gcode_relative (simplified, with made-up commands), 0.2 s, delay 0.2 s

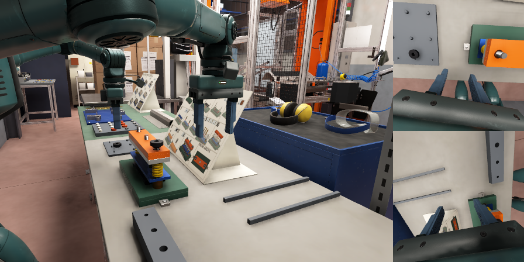R 545 -210 195, 0 0 -100, -100 1 0, 67. L 397 171 142, 0 0 -100, -19 -98 0, 48. Base. Camera 258 -681 337, 44 86 -25, 89 -45 1

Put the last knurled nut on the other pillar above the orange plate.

T2 G91 G1 X6.3 Y46.3 Z-14.5 A-0.4 B-0.1 C8.1 S48.0
